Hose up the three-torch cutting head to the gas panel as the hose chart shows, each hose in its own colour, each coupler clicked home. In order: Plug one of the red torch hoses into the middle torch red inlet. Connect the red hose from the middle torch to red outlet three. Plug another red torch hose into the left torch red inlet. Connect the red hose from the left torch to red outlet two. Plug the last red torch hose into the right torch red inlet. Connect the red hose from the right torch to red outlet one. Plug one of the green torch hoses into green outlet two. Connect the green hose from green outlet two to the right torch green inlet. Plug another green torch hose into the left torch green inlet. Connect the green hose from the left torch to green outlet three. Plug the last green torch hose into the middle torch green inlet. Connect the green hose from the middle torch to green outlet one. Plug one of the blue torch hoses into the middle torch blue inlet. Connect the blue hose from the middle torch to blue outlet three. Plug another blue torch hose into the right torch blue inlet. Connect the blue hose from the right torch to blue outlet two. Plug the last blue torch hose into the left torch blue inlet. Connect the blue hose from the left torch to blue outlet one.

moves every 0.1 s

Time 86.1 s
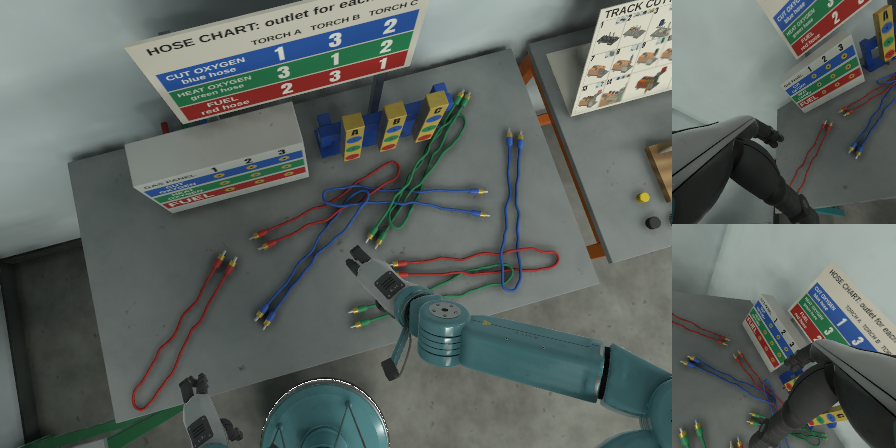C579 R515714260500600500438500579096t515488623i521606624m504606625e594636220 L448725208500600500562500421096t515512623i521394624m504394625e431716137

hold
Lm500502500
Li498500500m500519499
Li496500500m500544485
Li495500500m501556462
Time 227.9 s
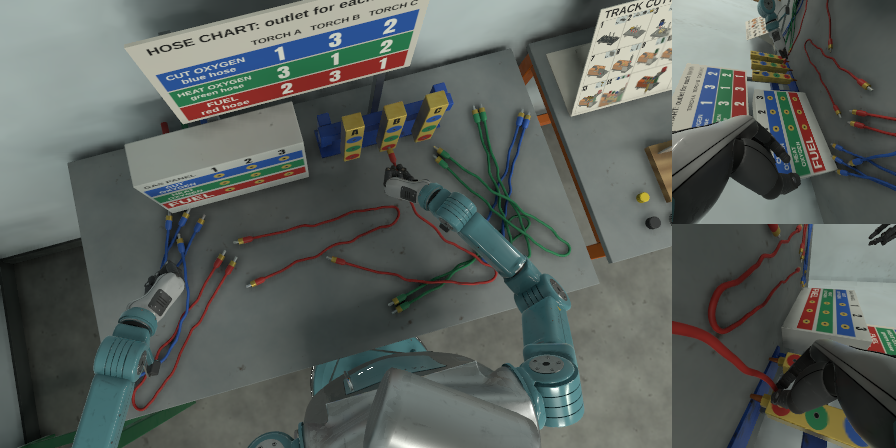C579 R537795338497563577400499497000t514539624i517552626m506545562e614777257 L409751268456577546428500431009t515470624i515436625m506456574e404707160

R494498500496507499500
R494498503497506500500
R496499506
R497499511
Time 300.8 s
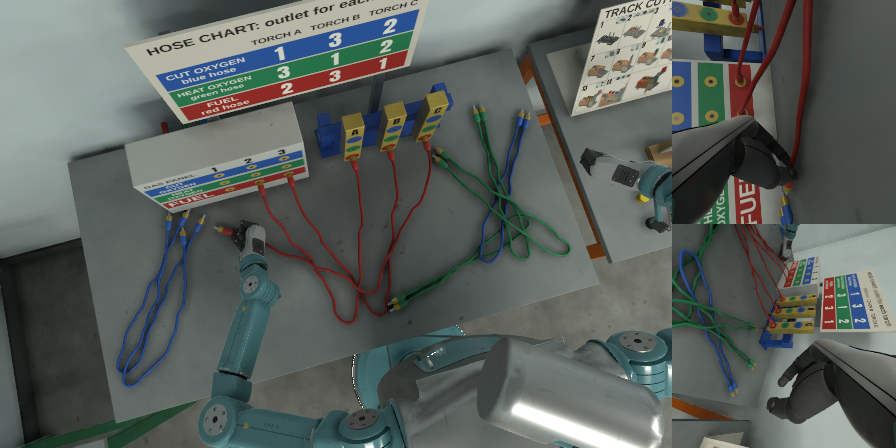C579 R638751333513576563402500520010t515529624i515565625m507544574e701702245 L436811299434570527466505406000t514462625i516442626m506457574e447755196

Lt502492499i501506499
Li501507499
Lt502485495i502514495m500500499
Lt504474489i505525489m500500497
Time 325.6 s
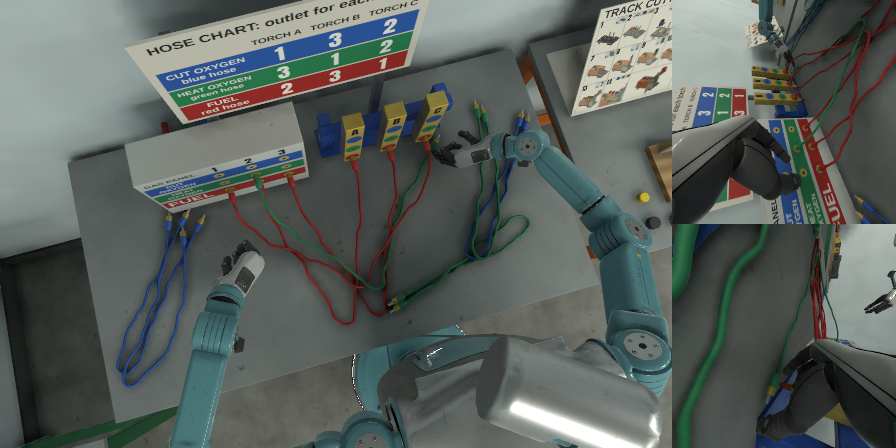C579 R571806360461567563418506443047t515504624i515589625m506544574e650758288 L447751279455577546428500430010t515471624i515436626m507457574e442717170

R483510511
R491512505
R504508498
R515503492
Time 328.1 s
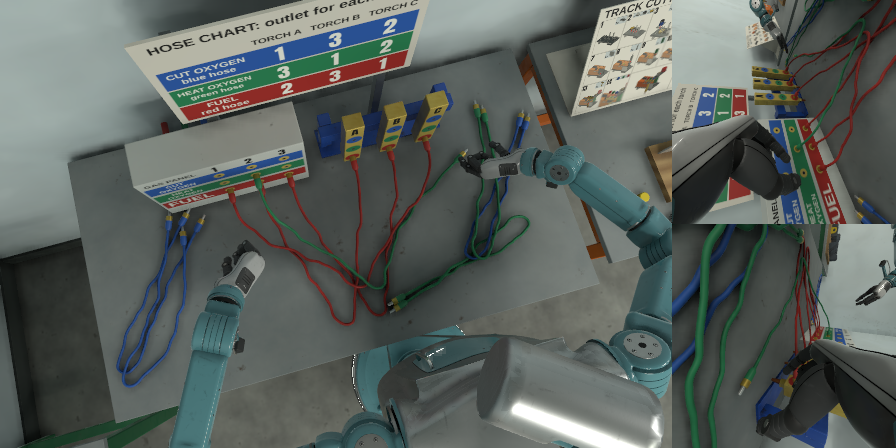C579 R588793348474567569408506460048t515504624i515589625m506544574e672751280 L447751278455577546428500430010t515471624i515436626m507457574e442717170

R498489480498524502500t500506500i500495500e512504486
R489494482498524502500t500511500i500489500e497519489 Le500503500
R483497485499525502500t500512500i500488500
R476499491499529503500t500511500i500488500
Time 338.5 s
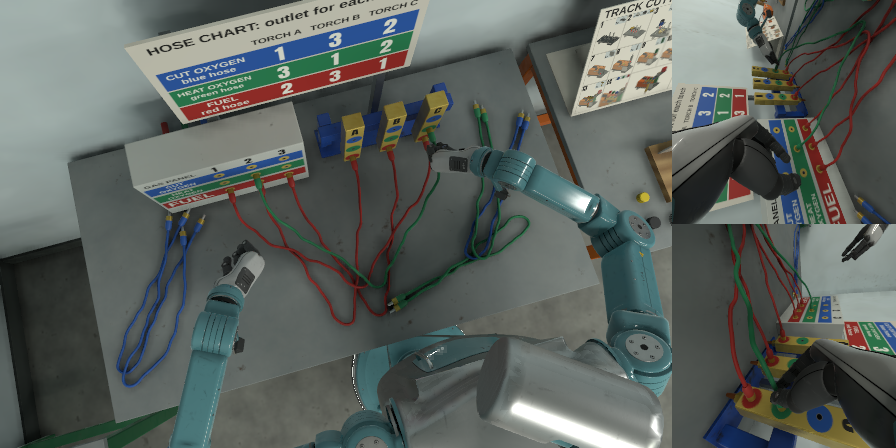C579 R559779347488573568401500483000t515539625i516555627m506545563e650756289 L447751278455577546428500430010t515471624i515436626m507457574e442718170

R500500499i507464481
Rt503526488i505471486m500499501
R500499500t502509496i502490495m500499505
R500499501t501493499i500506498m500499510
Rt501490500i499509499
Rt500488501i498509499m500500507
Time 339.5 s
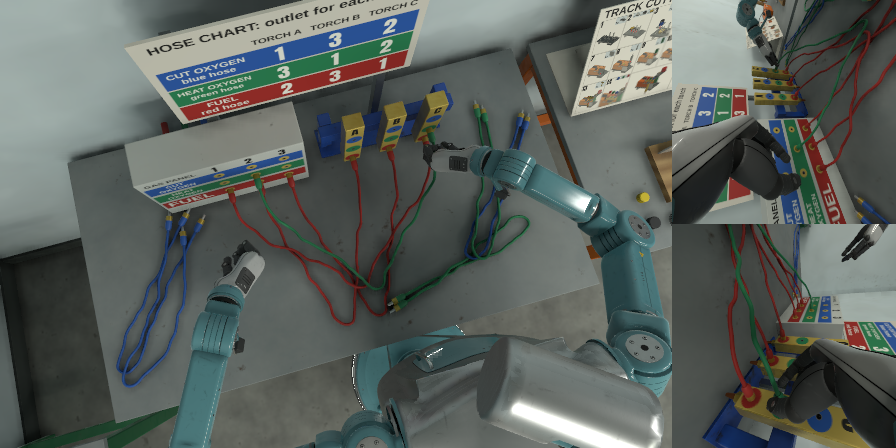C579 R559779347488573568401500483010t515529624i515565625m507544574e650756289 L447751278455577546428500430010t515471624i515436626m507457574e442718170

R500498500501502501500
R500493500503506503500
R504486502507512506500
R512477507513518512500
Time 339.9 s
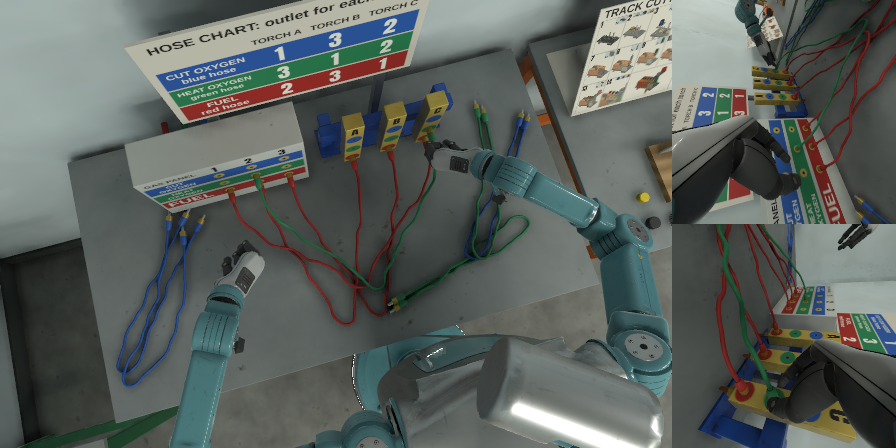C579 R560775348492567574400494495010t515529624i515564625m507544574e651758288 L447751278455577546428500430010t515471624i515436626m507457574e442718170

R522475516517519517500
R532485527518514518500
R537498534518506515500t500504500i501496500
R538507533515498510500
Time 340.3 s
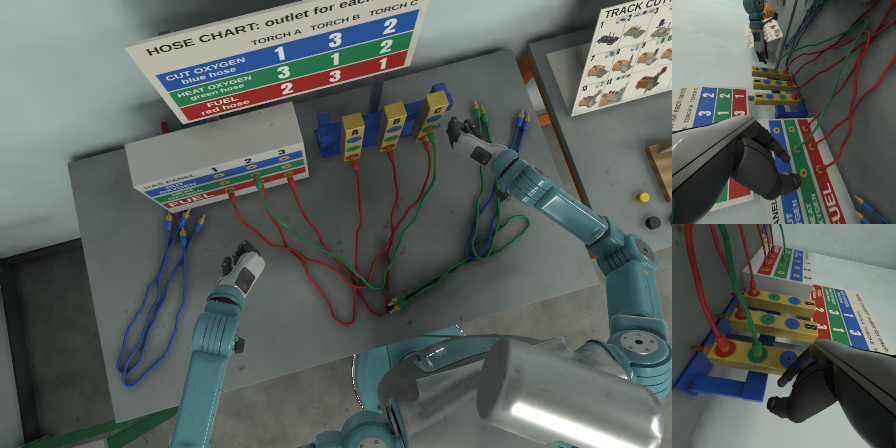C579 R571769358493548587404472507009t515530624i515564625m507544574e658766278 L447751278455577546428500430010t515471624i515436626m507457574e442718170

R535512528511492506500t500501500i500499500
R530515522506489502500t501509497i501491497m500500499
R525517518502489499500t499500500i500499500m499500500
R524518516499490496500t500508498i501492498m500500499
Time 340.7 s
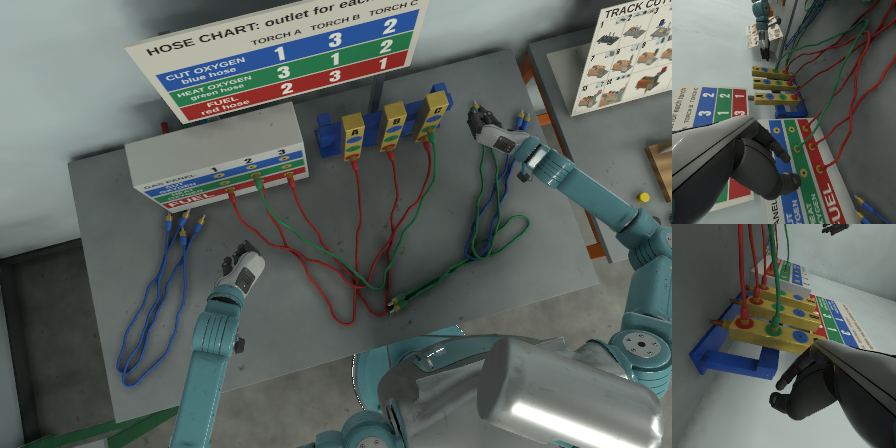C579 R584775369477539589406468490000t515535623i516558624m506544574e669755280 L447751278455577546428500430010t515471624i515436626m507457574e442718170

R525520512495491494500t501513496i502487496m500500497
R526521510493491492500t502519493i503482492e504451519
R525523508492492490500t500494502i499507502m500500502e497462516
R523531503488492487500m500500502e491469515
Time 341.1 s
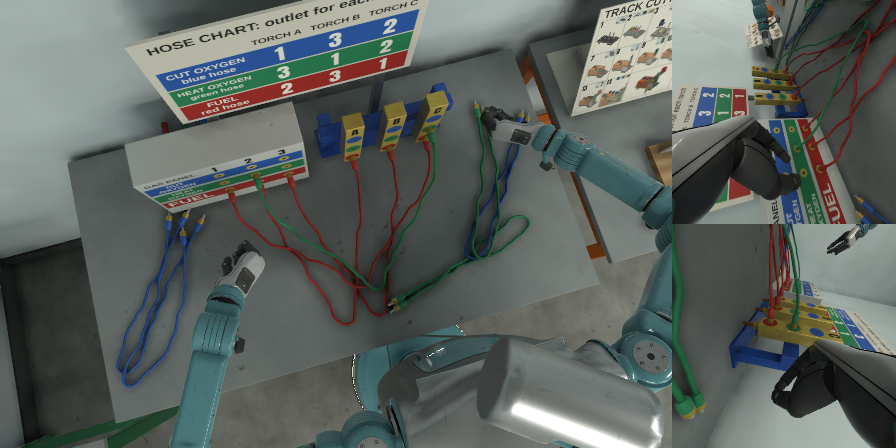C579 R594785373472550582404478480000t516540622i517554623m506544573e671736288 L447751278455577546428500430010t515471624i515436626m507457574e442718170

R521540497484494483500m500500502
R517538494484496483500m500500501
R511527495488499487500
R506515496492500492500
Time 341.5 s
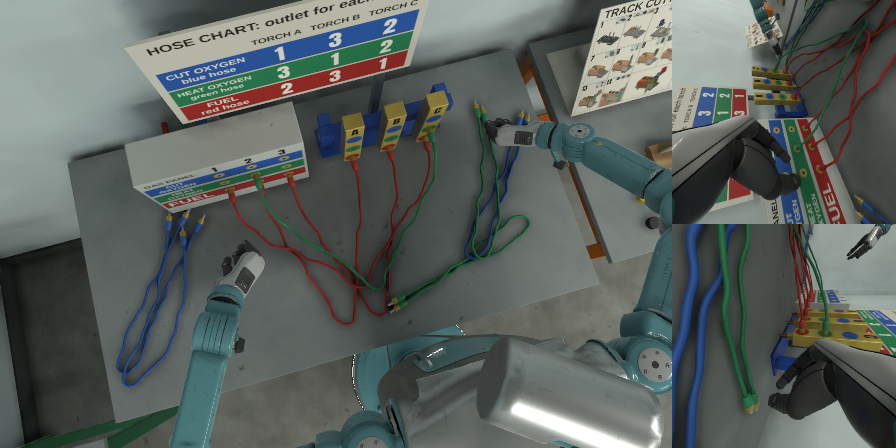C579 R601799371480569570403494478003t516534624i516560625m506544574e665726294 L447751278455577546428500430010t515471624i515436626m507457574e442717170

hold
hold
hold
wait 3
R499501500
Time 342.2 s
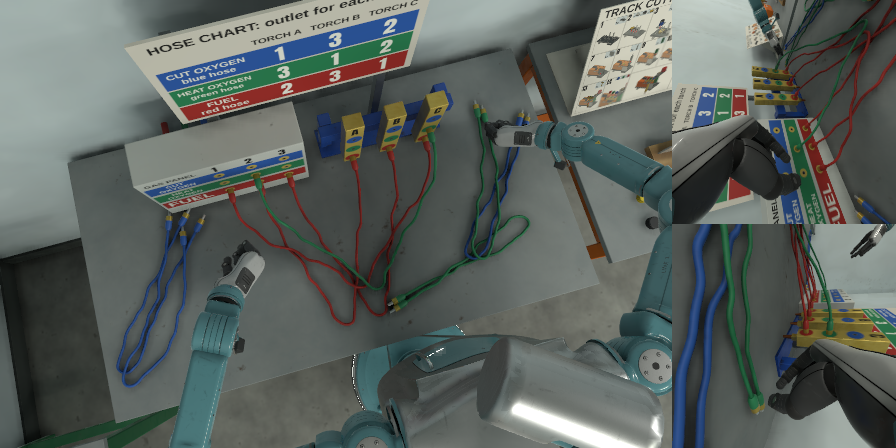C579 R601799370482571568402495478003t516534624i516560625m506544574e664725295 L447751278455577546428500430010t515471624i515436626m507457574e442717170

hold
R500500500
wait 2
R500505503
R501514508
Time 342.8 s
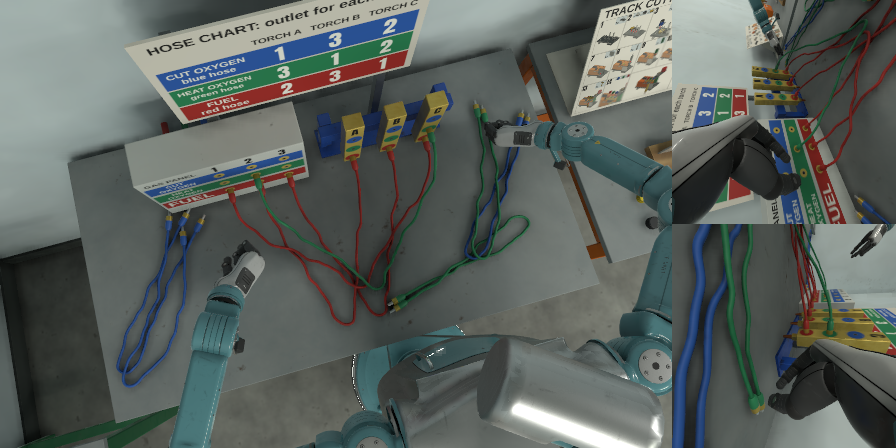C579 R601800371482571568402495478003t516534624i516560625m506544574e663725295 L447751278455577546428500430010t515471624i515436626m507457574e442717170

R502522510
R502525508
R501522504
R500516502
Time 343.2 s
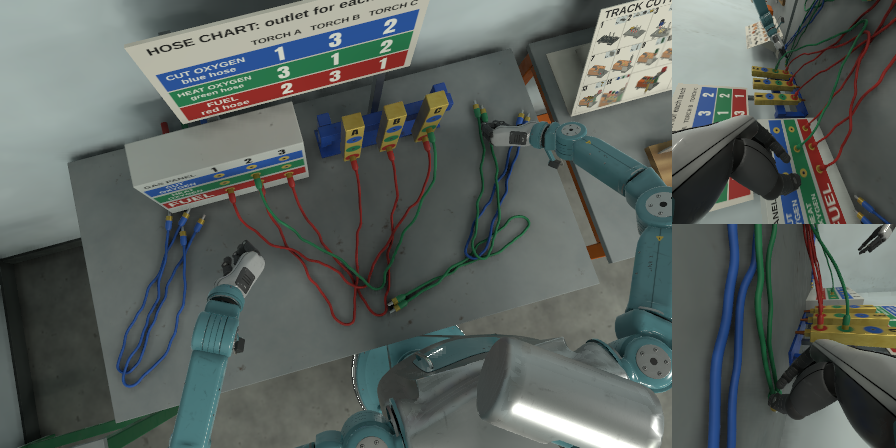C579 R602810374481571568403495478003t516534624i516560625m506544574e658734296 L447751278455577546428500430010t515471624i515436626m507457574e442717170

R499509501
hold
hold
hold
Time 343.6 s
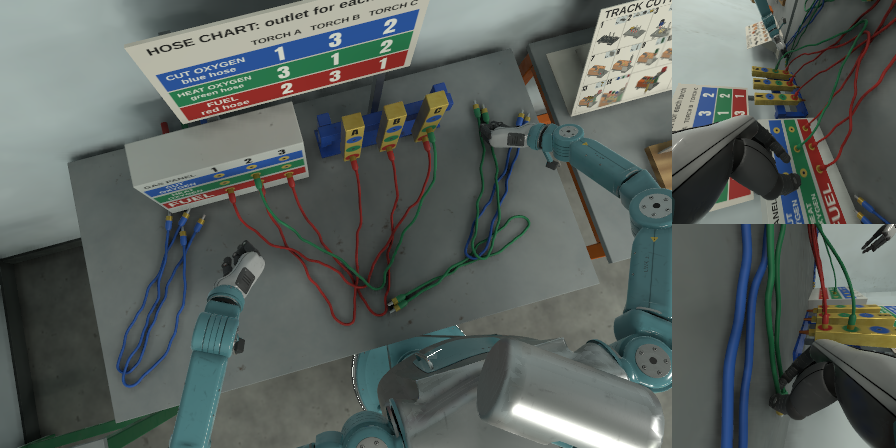C579 R602811374482571568402495478003t514534624i516560625m506544574e657736296 L447751278455577546428500430010t515471624i515436626m507457574e442717170

Rt501504500i500496500
hold
Rt501504500i500496500
Rt501504500i500495500
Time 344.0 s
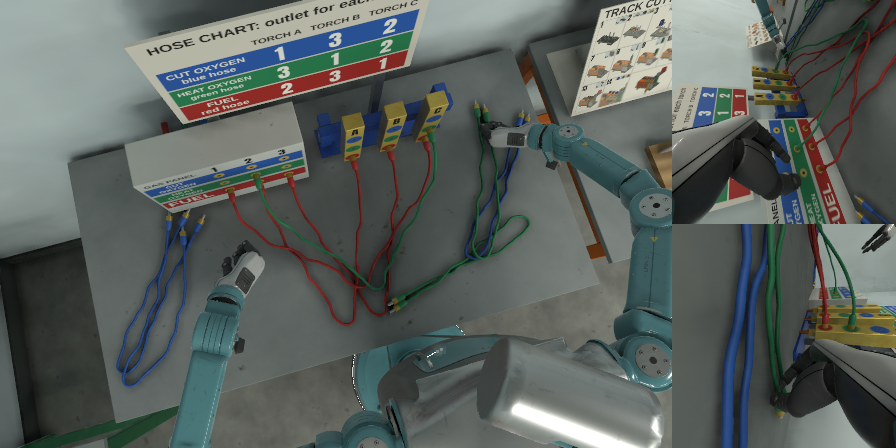C579 R602811374482571568402495478000t514536624i516557625m506544574e657736296 L447751278455577546428500430010t515471624i515436626m507457574e442717170

Rt501505500i501495500
Ri501494500
Rt501507500i501493499
Rt501505499i500495499
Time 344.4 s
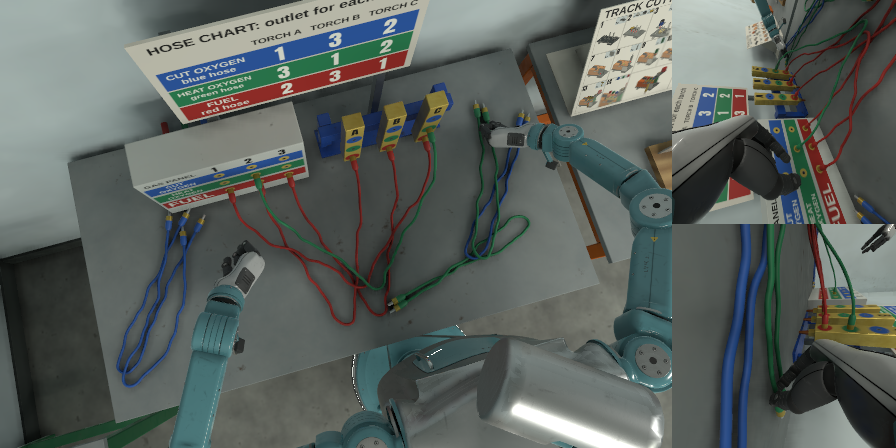C579 R601811374481571568402495478000t514536626i516555626m506544574e657736296 L447751278455577546428500430010t515471624i515436626m507457574e442717170

Rt503519494i503483494m500500498
Rt504530487i505472487m500500497
R500499500t505537483i507466482
R501494499m500500497
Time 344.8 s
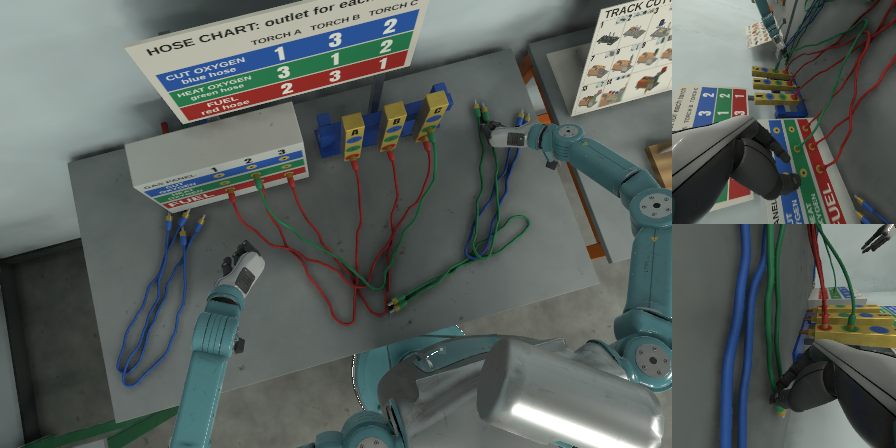C579 R601811374482571568402495478000t514537626i517554626m506544572e657735296 L447751278455577546428500430010t515471624i515436626m507457574e442717170

R499483497t505533485i506469484m500500497
R496470493t503526490i504476490m500500497
R491462485500499500500t503520493i503482493m500500497
R486459477499499499500m500500497
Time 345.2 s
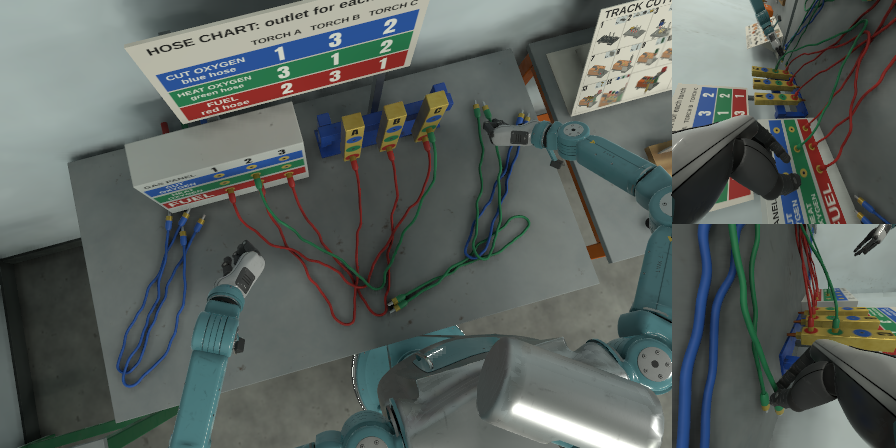C579 R600803372482571568402495478000t514537626i516554626m506544569e662726295 L447751278455577546428500430010t515471624i515436626m507457574e442717170

R482460471499498499500m500500497
R480460466t503523491i504478491m500500497
R478462464499499499500t504526489i505475489m500500497
R476463463498499499500t503523491i504478491
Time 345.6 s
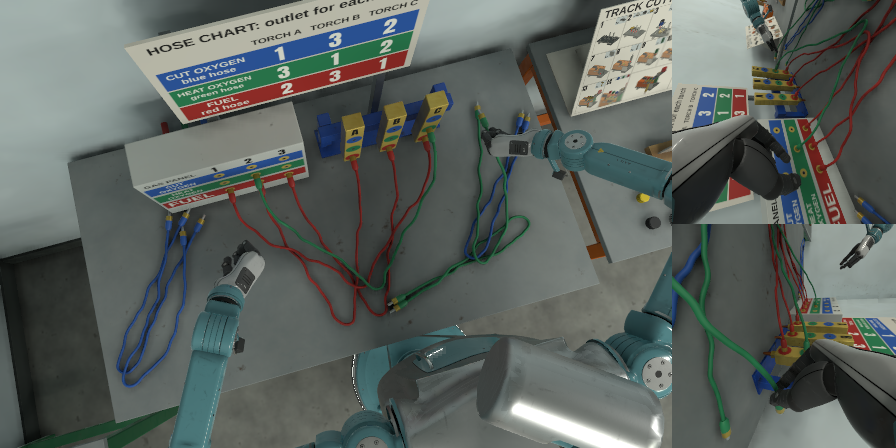C579 R592784357481571567403497477000t514537626i516554626m506544565e668710292 L448751278455577546428500430010t515471624i515436626m507457574e442717170

R472467465498498499500t504526490i505475490m500501498
R466473467t503525490i504477490
R461479471499498499500t503522492i504480492
R458484473498498499500t503521493i503482493
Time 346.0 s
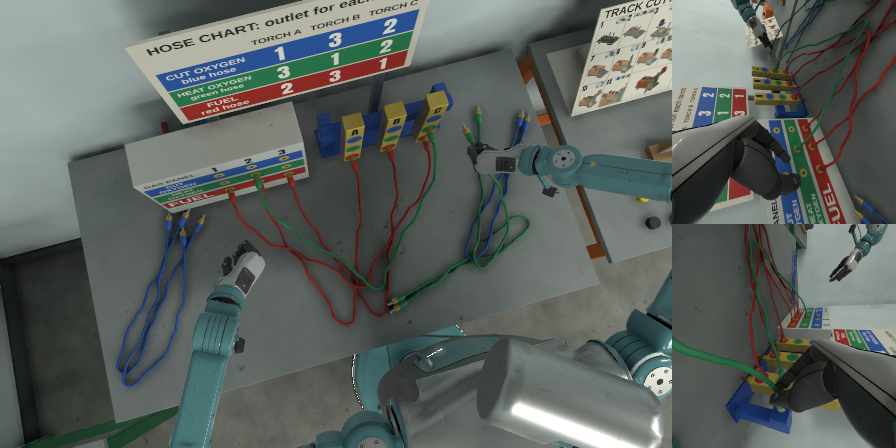C579 R578772343481573566403497475000t514537626i516554626m506545563e663696292 L448751278455577546428500430010t515471624i515436626m507457574e442717170

R454488477
R450492481499499500500
R447496483499498500500
R446499482499498499500i497482493
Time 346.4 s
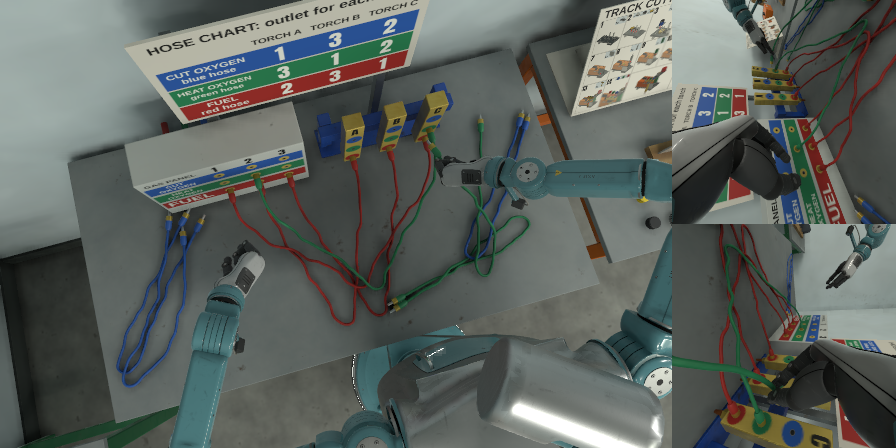C579 R560768336480574564404498473000t518537626i523554627m506545563e647691296 L447751278455577546428500430010t515471624i515436626m507457574e442717170

R447502480
R448503479499499500500t499523491i496480491
R450505478499499500500t498527489i494478490
R450507477500498499500t499529488i496475488e456508501
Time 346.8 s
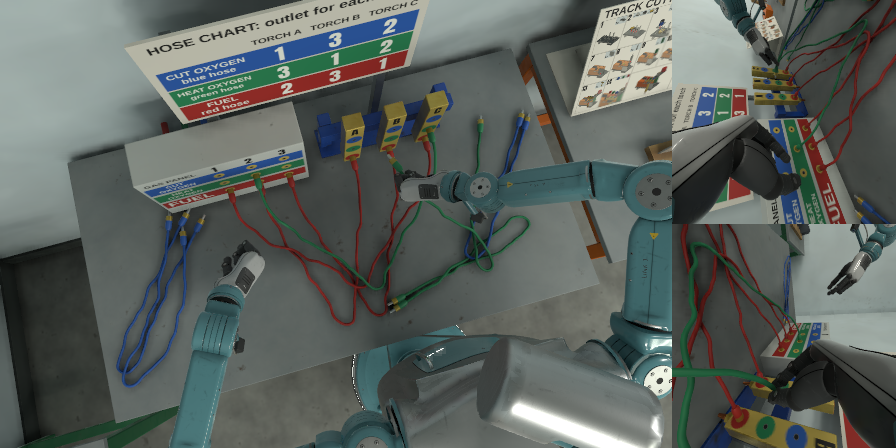C579 R535770326480575563404499472000t516538626i520554627m506545563e626691298 L447751278455577546428500430010t515471624i515436626m507457574e442717170

R453511482499498499500t503531486i502470485e461518502
R458514495t504534484i504467483e465524502
R469515509t506535483i506466482e474524502
R482514517500499500500t506535483e484519501
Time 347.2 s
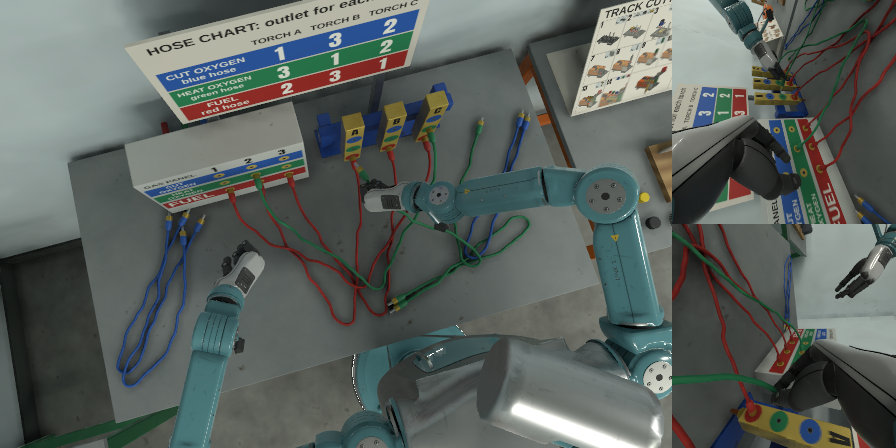C579 R518775323480576562405500470000t513539625i517554626m506545563e611699299 L447751278455577546428500430010t515471624i515436626m507457574e442717170

R492512518e492517502
R497508514e497512502
R499504508e499506501
Rt506532485i506469484e499504501
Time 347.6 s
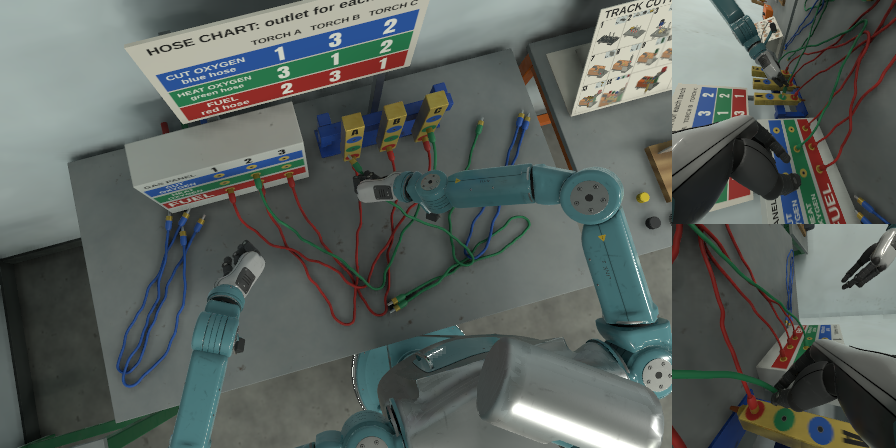C579 R516779329480576561405500469000t513539625i516554626m506545563e608703299 L448751278455577546428500430010t515471624i515436626m507457574e442718170

Rt505525490i505476489m500500499
Rt504520493i503480492
Rt504518494i503481493
R500500500
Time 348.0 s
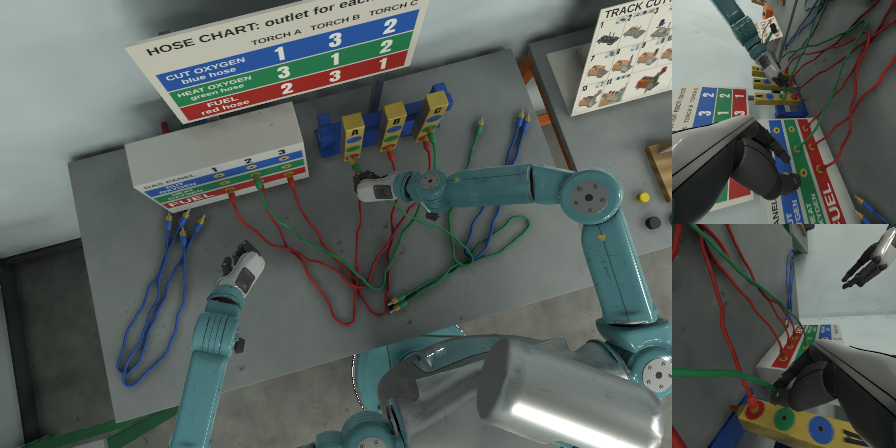C579 R516779329480576562405500469000t516538625i521554627m506545562e609704299 L447751278455577546428500430010t515471624i515436626m507457574e442717170

Rt501519493
Ri495484493m500500501
hold
Ri493486494
